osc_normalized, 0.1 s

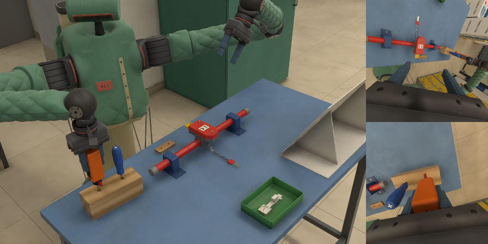R 712 -254 177, 0 0 -100, 18 -98 0, 42. L 571 307 329, 18 -59 -79, 24 -75 62, 80. Base. Camera 1709 -428 959, -75 36 -56, 46 89 -5

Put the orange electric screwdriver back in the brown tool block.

[0.000, 0.000, 0.000, 0.000, 0.000, 0.000, -0.36, 0.000, 0.000, 0.000, 0.000, 0.000, 0.000, -0.45, 0.000, 0.000, 0.000]
